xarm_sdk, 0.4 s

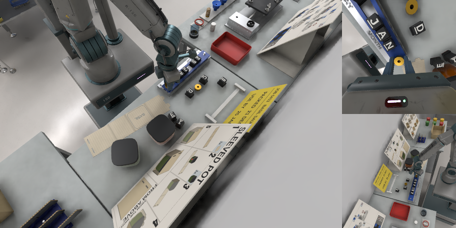R 357 152 49, 0 0 -100, 95 -30 0, 26. Camera 676 -112 670, -31 27 -91, 65 76 1
arm.set_servo_cartesian([356.9, 151.6, 49.0, 180.0, 0.1, 72.4])
arm.set_gripper_position(203)

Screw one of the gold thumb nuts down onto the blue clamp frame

arm.set_servo_cartesian([356.6, 152.6, 48.9, 180.0, 0.1, 72.4])
arm.set_gripper_position(288)
